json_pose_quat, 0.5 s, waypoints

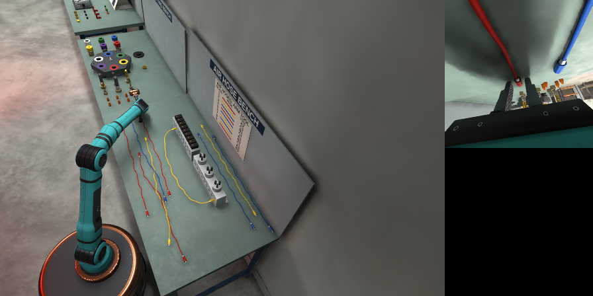R 740 654 20, 14 66 -74, -98 21 0, 26. Base. Camera 204 -811 1450, 45 45 -77, 78 -62 9
{"arm": {"position": [0.740, 0.654, 0.020], "rotation": [0.280, -0.588, 0.724, 0.226], "gripper": 0.026}, "base": [0.000, 0.000, 0.000]}

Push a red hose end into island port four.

{"arm": {"position": [0.741, 0.654, 0.018], "rotation": [0.282, -0.585, 0.726, 0.225], "gripper": 0.000}}
